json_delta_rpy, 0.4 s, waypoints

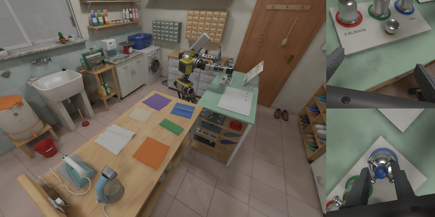R 421 -390 969, -5 -27 -96, -98 19 0, 33. L 519 -142 952, -11 -77 -63, -99 14 0, 110. Base. Camera -1332 -1322 1797, 44 64 -63, 83 -56 1

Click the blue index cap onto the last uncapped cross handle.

{"right": {"position": {"x": 0.6, "y": 0.6, "z": 9.1}, "grip": 0.34}, "left": {"position": {"x": -0.1, "y": -0.1, "z": 0.0}}}
